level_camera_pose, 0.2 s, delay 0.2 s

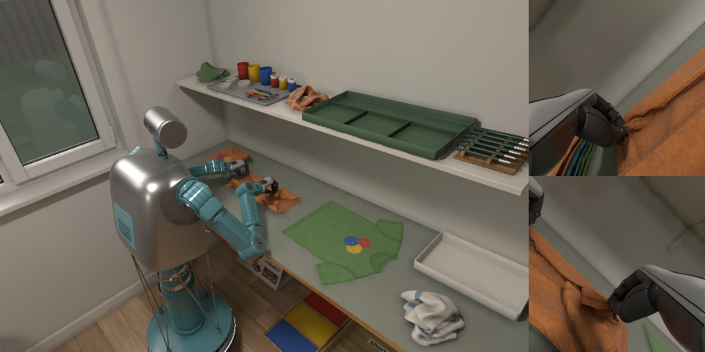R -47 1010 1484, 34 87 36, 60 -50 63, 0, tips 16 45 122, 21 55 125, 5 54 125. L -199 1045 1731, 33 89 32, -66 46 -60, 0, tips 17 -43 122, 21 -57 126, 5 -55 124. Base. Camera 1875, -5 52 85, 100 9 0
R488753621534587536560450563000t500500500i500500500m500500500 L450761683533589532434546440000t500500500i500500500m500500500 B500500500

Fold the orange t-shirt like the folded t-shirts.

R487753621534586537560450563000t505532481i499475487m500488493 L450761683534589532435546440000t504467480i498528486m500512494
